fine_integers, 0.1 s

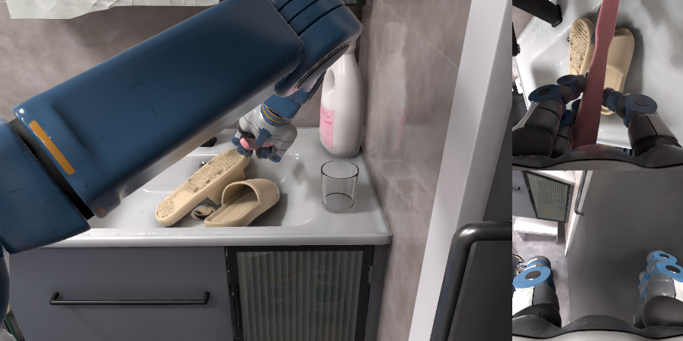R 359 -36 1164, 39 72 -58, 91 -20 37, 115, tips 0 -72 116, 15 70 117, -15 70 117. L 206 779 956, -35 46 -81, 85 -20 -48, 6, tips 0 13 113, 19 -20 117, -14 -11 113. Camera 252 -13 1360, -5 86 -50, 100 4 -4
35934,-3596,116372,-18493,-17880,-12653,11460,0,-7163,11576,1528,7044,11744,-1528,7044,11744,20620,77910,95630,-20522,-14645,216,630,0,1346,11320,1928,-1993,11669,-1442,-1095,11331

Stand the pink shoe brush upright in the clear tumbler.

35932,-3615,116374,-18490,-17880,-12659,11460,0,-7162,11576,1528,7043,11744,-1528,7043,11744,20733,77864,96200,-20870,-14120,289,0,100,-154,10221,828,207,10169,-1242,-895,11231
